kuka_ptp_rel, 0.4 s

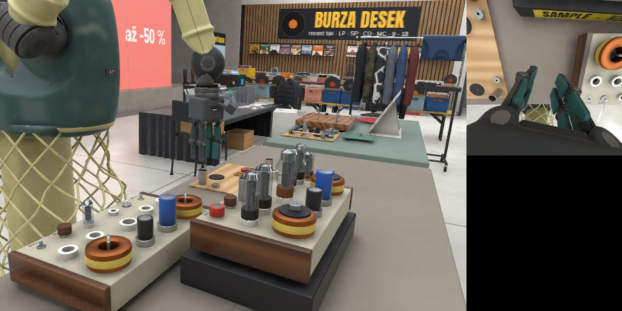R joints 139 7 4 121 -22 -20 45, 626 -229 170, 0 0 -100, -44 -90 0, 37. Torso joints 724. Base. Camera 941 -1129 409, -25 94 -25, 96 27 4

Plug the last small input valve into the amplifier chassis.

PTP_REL {A1 -3.72, A2 -5.66, A3 6.50, A4 -6.72, A5 1.61, A6 -3.26, A7 2.36}
GRIP(39.9)
